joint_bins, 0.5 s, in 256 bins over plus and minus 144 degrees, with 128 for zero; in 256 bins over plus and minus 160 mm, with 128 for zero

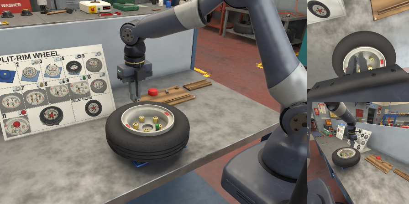R joints -31 39 72 0 69 32, 500 261 154, 0 0 -100, -1 -100 0, 11. Torso joints 530. Base. Camera -202 661 573, 73 -49 -48, -55 -83 2

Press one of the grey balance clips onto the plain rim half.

119 128 129 128 126 138 1 128 128 128 128
